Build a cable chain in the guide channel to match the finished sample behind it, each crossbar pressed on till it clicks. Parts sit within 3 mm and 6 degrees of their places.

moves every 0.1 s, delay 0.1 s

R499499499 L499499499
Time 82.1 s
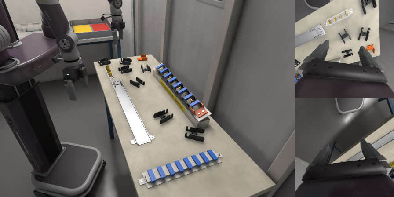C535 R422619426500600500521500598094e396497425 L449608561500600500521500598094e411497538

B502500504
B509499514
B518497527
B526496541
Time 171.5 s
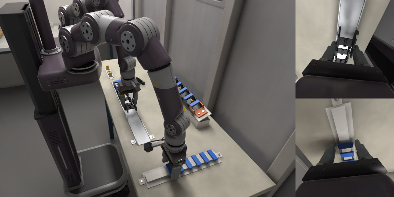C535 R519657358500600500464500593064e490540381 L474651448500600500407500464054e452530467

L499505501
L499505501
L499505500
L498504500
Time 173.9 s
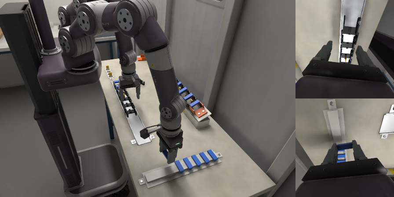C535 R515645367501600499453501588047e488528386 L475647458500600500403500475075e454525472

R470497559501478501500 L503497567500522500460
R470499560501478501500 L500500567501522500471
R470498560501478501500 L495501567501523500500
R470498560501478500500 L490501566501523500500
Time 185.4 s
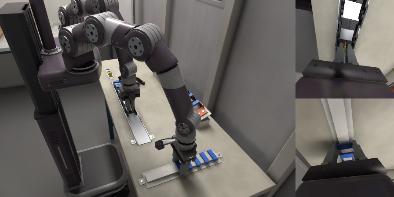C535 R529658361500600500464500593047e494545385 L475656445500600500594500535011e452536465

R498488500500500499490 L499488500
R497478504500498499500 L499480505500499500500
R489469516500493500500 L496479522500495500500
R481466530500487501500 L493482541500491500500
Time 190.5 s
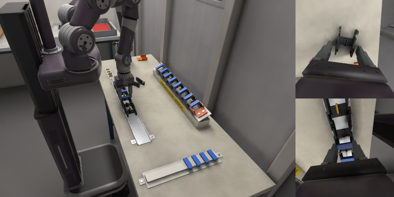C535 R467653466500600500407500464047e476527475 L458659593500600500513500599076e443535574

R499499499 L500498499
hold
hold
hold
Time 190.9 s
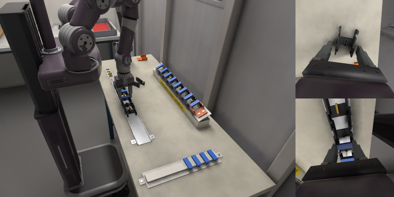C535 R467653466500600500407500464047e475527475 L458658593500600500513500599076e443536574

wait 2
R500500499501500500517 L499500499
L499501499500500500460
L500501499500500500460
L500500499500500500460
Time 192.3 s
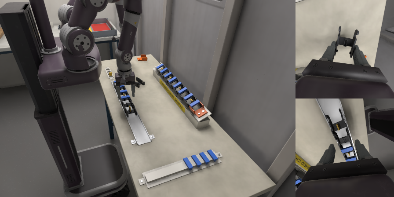C535 R470644454500600501401500486064e480519462 L460645583501600500498500600054e443523567

R516499436499531500500 L510496437499477500500
R514499436499531499500 L508499437499477500500
R512499436498531499500 L508500437499476500500
R510499437498531500500 L507500437499476500500
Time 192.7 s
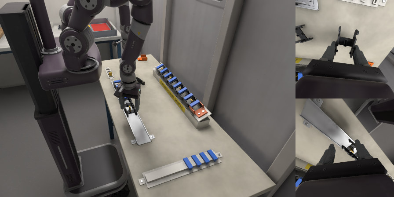C535 R477643426500600502405500531064e489517428 L464643555500600500464500593054e451517551

R508500438498531500500 L508499437499477500500
R506501437498531500500 L510497437499477500500
R504501437499530500500 L509497436499476500500
R503500439499529500500 L509497436498476500500
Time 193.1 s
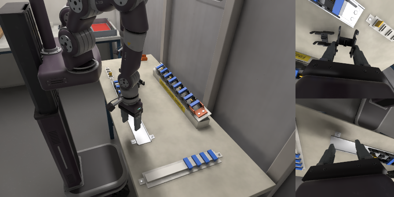C535 R480644399500600501429499570064e483516400 L466644528500600501434499575054e458517529

R503499448499525500500 L510497437498478500500
R502499458499521500500e491502474 L510497440498479500500e501499471
R501499472499514500500 L508497455498484500500
R501498486499507500500 L505498472500490500500
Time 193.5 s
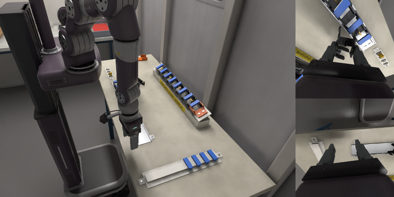C535 R481644378500600501457499590064e476517384 L469643502500600500413500550054e460517506

R501498494 L503500483500493500500
R500498496500502500500 L503500486499494500500
R499498496500502500500 L502500486499495500500
R499499495500502499500 L502499485500495500500
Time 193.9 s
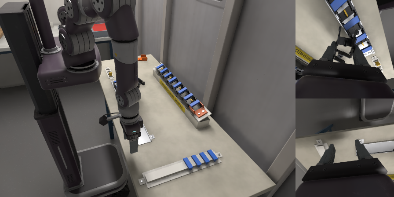C535 R481644375500600500461500592064e475517382 L471643494500600499409500541054e461516498

R499499495500502499500 L502499485500494500500
R499499496500502500500 L502499485500494500500
R499499498 L503499477501491500500
R499500499500501500500 L506499458501484500500
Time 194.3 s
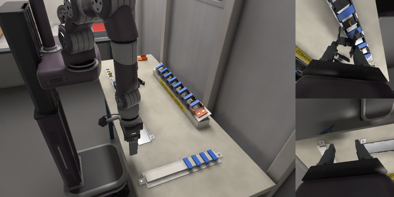C535 R481643373500600500464500593064e475517379 L472643485501600499404501529054e462517489

L508499442500479501500
Re488503511 L510496435500477501500e471512468
L512496434502477502500e469516472
Re493501507 L513496433504475502500e469523472
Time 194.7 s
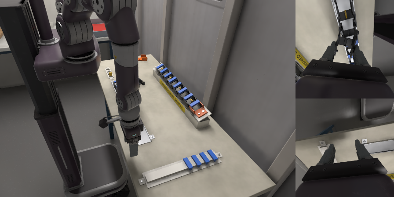C535 R482644372500600500464500593064e475517379 L474644464501600496400501504054e460518477

L513496435504474500500e473524473
Re500499499 L508501446501479499500e483524479
L504508462499485500500
L502511478499491500500
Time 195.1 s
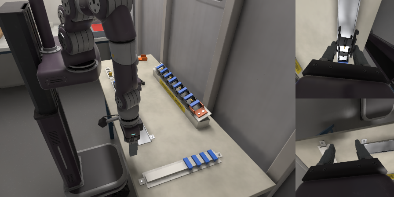C535 R481644372500600500464500593064e473517382 L478645437500600501405500468054e450530464

L501511490
L500507498
L499501500
hold
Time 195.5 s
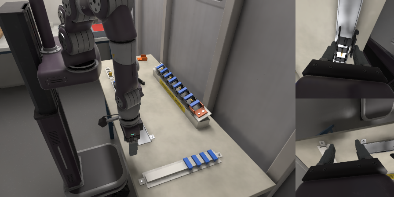C535 R481644372500600500464500593064e473517382 L478648434500600500406500465054e450534463

hold
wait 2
R499498503 L499500503
hold
L499499502
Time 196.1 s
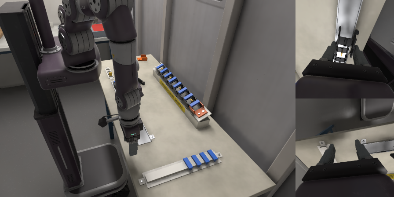C535 R481643373500600500464500593064e473517382 L478648434500600500406500466054e450534463

L499499501500499500500
hold
hold
L500500501
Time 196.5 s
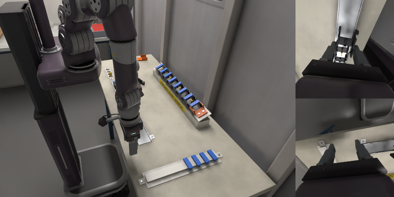C535 R481643373500600500464500593064e473517382 L478648434500600500406500465054e450534463

L501501500
L501502500
L500503500
L500503501
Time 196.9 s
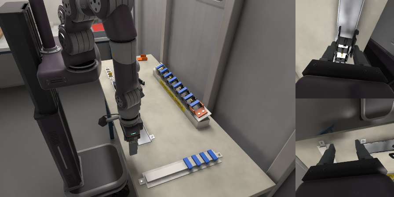C535 R481643373500600500464500593064e473517382 L479649434500600500406500465054e450535463

L500503501
L499504500
L499504500
L499504501
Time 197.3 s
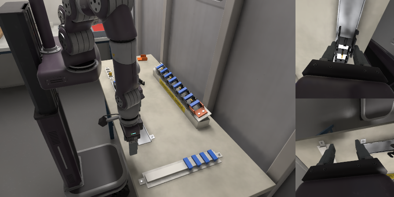C535 R481643373500600500464500593064e473517382 L479651434500600500406500465054e451536462

L500505501
L500505501
L499505501
L499505501
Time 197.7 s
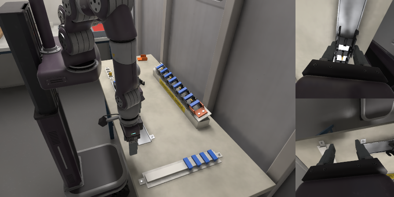C535 R481643373500600500464500593064e473517382 L479654434500600500406500465054e451539462

L499505501
L500505501
L500504500
L499504500
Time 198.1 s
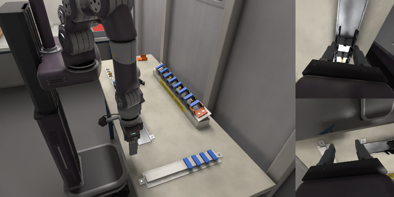C535 R481643373500600500464500593064e473517382 L479656434500600500406500465054e452541462

L499505501
hold
L500501501
hold
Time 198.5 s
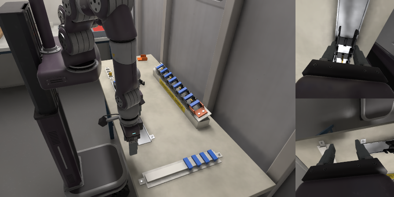C535 R481643373500600500464500593064e473517382 L479658434500600500406500465054e452542461

hold
L499500501500499500521
hold
hold
R499499501
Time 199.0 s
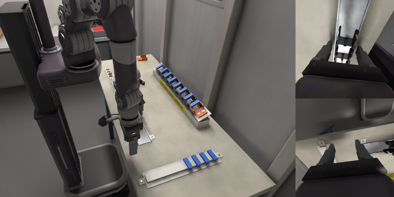C535 R481643373500600500464500593064e473517382 L479658434500600500407500464075e452543461

R501500501 L499497500
R512501499 L498488501
R526502497 L498479505500502500500
R542504496 L499475520500506500500
R555505495 L500477537500510500500
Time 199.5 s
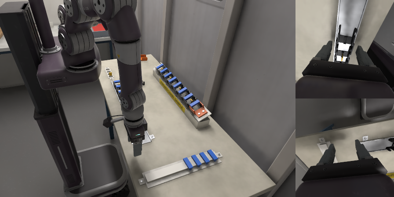C535 R487644372500600500464500593064e476519383 L479654435500600500406500465075e451538462

R562505494 L501485552500514500500
R563504494 L502493562500517500500
R563502493 L502498566501518501500
R560502492 L501499567501518501500
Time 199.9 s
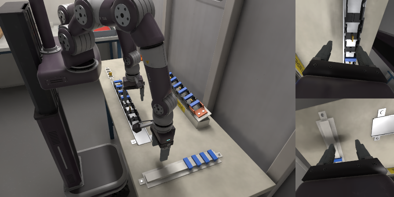C535 R513647369499600500464499593064e488527387 L480647455501600499401501484075e456526473

R551506493 L501500568501518500500
R538510494 L501500568501518500500
R522513496 L501500567501518500500
R508513498 L500500566501518500500
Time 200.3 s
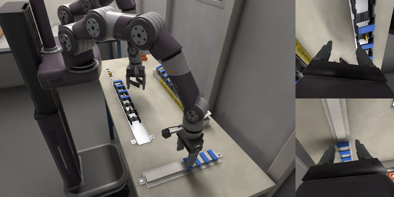C535 R535650365499600500464499593064e496540389 L482647484500600499401500511075e464522491

R501507499 L500500567501518500500
L501499568501519500500
L501499568501518500500
L501499568501518500500
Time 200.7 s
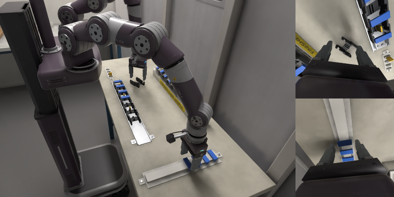C535 R538654365499600500464500593064e497545389 L483647512500600499408501538075e468521514

L501499568501518500500
L500500568501518500500
L501501568501518500500
L501501567501518500500
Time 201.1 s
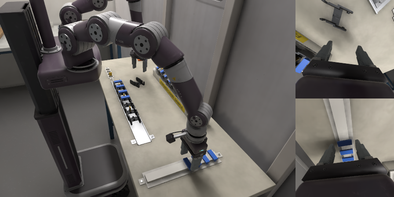C535 R538654365500600500464500593064e497545389 L484647544500600499423501564075e464523542

L501500566501518500500
L501499567501519500500
L501500567501519500500
L500500568501518500500
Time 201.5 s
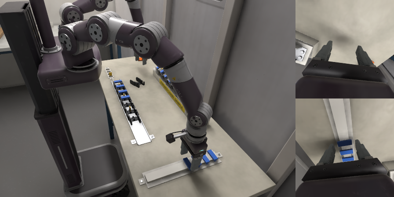C535 R538654365500600500464500593064e497545389 L486647573500600499444501583075e458528558

L501500568501518500500
L501501566501517500500
L501504559502515499500
L500507549502513499500
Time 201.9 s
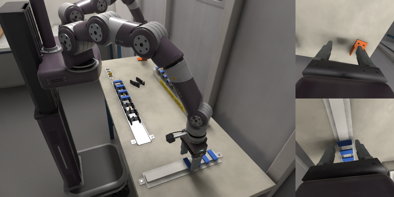C535 R538654365500600500464500593064e497545389 L487647598500600498465501593075e454537568

L500511532501509500500
L500513517501505500500
L500509508
hold
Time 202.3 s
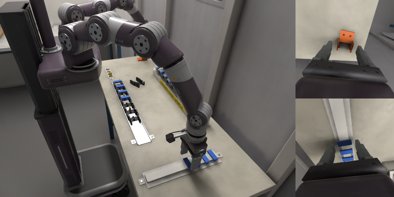C535 R538654365500600500464500593064e497545389 L488652612500600499478501598075e451550574

hold
hold
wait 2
L499500499
hold
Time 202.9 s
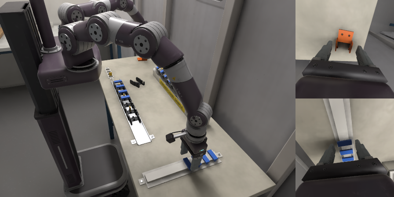C535 R538654365500600500464500593064e497545389 L488652613500600500478500598075e451551574

hold
R498500500
R498503500
R498506501
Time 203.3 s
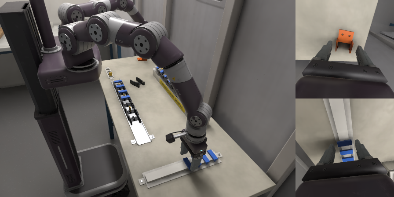C535 R537654365500600500464500593064e497545389 L488653613500600500478500598075e451551574

R499508500
R499508500
R499506500
R499503500500500499460
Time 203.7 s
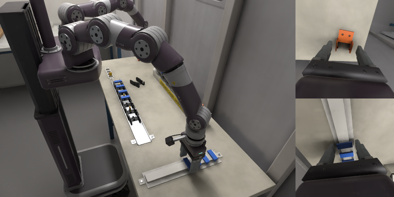C535 R537658365500600500464500593064e497549388 L488653613500600500478500598075e451551574

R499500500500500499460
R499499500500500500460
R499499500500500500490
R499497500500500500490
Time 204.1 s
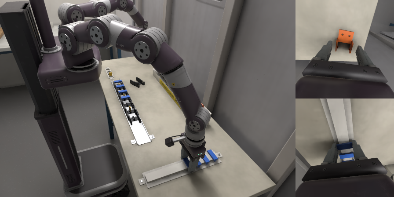C535 R537658365500600500464500593047e497549388 L488653613500600500478500598075e451551574

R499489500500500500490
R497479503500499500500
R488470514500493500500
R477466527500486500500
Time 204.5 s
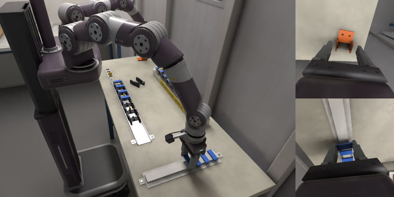C535 R537653366500600500463500593047e497545389 L488653613500600500478500598075e451551574

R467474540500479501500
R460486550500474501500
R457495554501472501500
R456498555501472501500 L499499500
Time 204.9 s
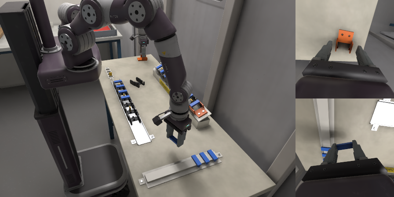C535 R523644384501600499434501576047e493526397 L488653613500600500478500598075e451551574

R457500553501472501500
R457500552501472501500
R457500553501472501500
R457499554500472501500
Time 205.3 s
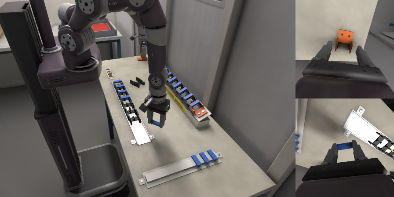C535 R505644407501600500409501542047e491518409 L488653613500600500478500598075e451551574

R458500555500472501500
R459500555500472501500
R457500555501471500500
R456500553502472500500
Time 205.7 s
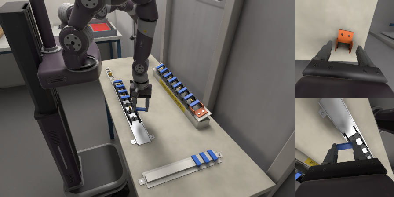C535 R488644431500600498400500502047e490517429 L488653613500600500478500598075e451551574

R461503547502475501500
R468508540502479501500
R480513526502487501500
R491515512502494501500
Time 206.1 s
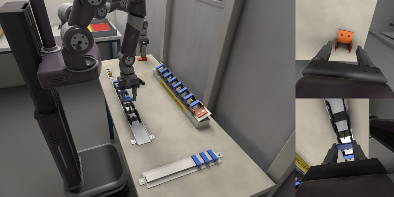C535 R472647452501600499406500467047e482521458 L488653613500600500478500598075e451551574

R497510503501497501500
hold
hold
hold
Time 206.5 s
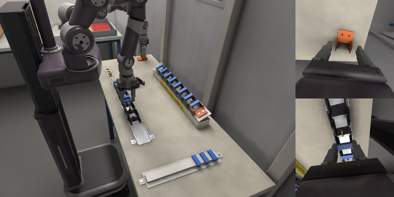C535 R472650453500600500407500464047e483524459 L488653613500600500478500598075e451551574

hold
hold
R500500498
hold
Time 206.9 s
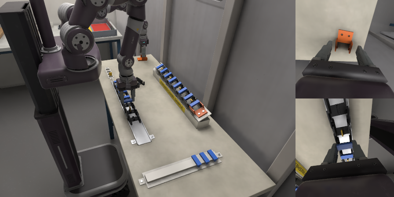C535 R472650453500600500407500464047e483524459 L488653613500600500478500598075e451551574

R500500498
hold
hold
hold
R500501499
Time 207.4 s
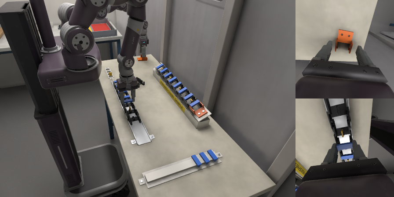C535 R472650453500600500407500464047e483524459 L488653613500600500478500598075e451551574

R500503498
R500503498
R500502499
R500502499
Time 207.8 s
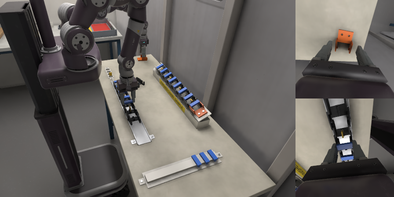C535 R472651452500600500407500464047e484525459 L488653613500600500478500598075e451551574

R500502499
R500503499
R500504499
R499504499
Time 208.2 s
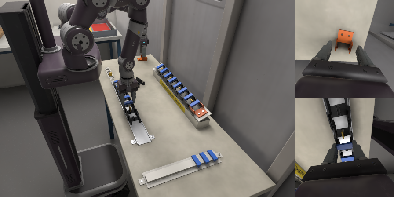C535 R473652452500600500407500464047e485526459 L488653613500600500478500598075e451551574

R499504499
R500503499
R500503499
R499504499
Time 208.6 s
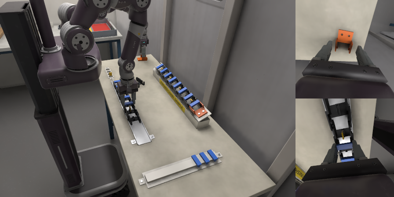C535 R473654452500600500407500464047e485528459 L488653613500600500478500598075e451551574

R500500499
hold
hold
hold
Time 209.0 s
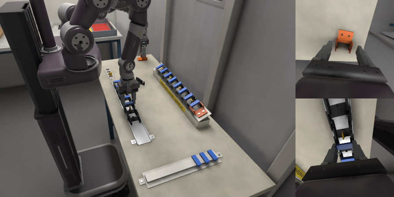C535 R473654452500600500407500464047e485528459 L488653613500600500478500598075e451551574

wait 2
R499500499500500500517
hold
R499500498
R499499498
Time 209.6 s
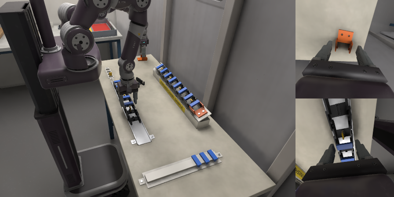C535 R473654452500600500407500464064e485529460 L488653613500600500478500598075e451551574

hold
R499494501
R499485504
R501483519500496500500
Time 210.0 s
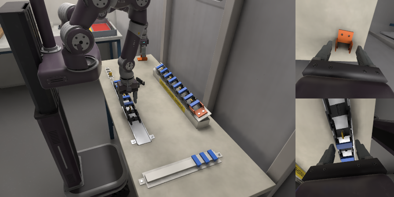C535 R472652453500600500407500464064e485527460 L488653613500600500478500598075e451551574

R504486539500492500512
R506491555500490500500
R506495562501490500500
R505498564501489500500e481500533 Le500502500
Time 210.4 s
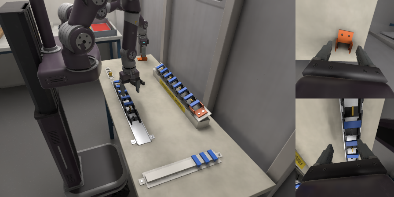C535 R475647471500600499411500454076e475520469 L488653613500600500478500598075e451551574

R505498564501488500500e483504528
R506499562501488500500e483508523 Le500501500
R505500562500489500500
R504502557501490500500
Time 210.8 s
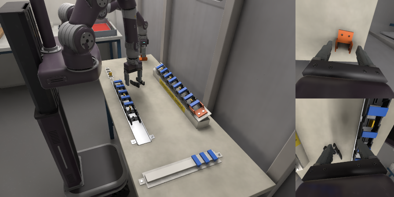C535 R477647499500600499420500440076e467522482 L488653613500600500478500598075e451551574

R504507548501491500500
R503511533501494500500
R502513518502497500500
R501509507
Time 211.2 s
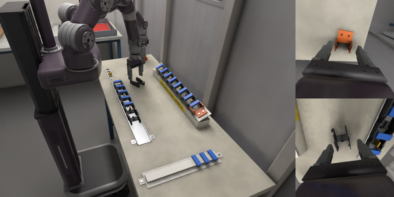C535 R479650517500600499427499431076e464529490 L488653613500600500478500598075e451550574

R500504502501499500500
hold
hold
hold
R500504499
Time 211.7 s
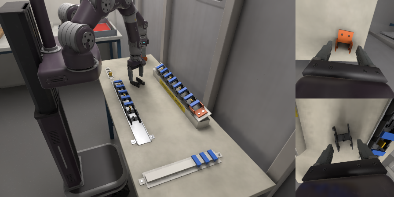C535 R479652518500600500428500431076e465532491 L488653613500600500478500598075e451550574

R501508499
R501511500
R500511501
R500509500
